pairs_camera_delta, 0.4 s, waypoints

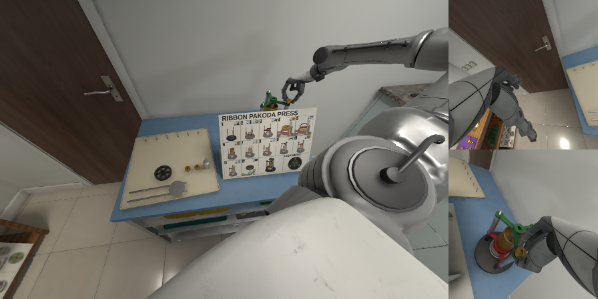R 325 -249 743, 1 64 77, -70 -55 47, 20, tips 16 32 134, 26 68 135, 7 68 135, -11 47 60. L -560 -25 247, 0 64 77, 57 63 -52, 104, tips 9 10 133, 25 -112 135, 7 -113 135, -11 -113 131. Base. Head -35 50. Camera 641, 0 -64 -77

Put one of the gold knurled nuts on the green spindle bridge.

R: position x=-1 y=+1 z=-1 rotation rx=+0.5 ry=+19.4 rz=+24.0 grip=-15 thumb thumb_x=-3 thumb_y=+9 thumb_z=-3 index index_x=-1 index_y=-4 index_z=-1 middle middle_x=-1 middle_y=-8 middle_z=-3 ring ring_x=+0 ring_y=+0 ring_z=+0 | L: position x=+0 y=-1 z=+0 rotation rx=+0.1 ry=+0.0 rz=+0.0 | head pan=+0.1 tilt=+0.0
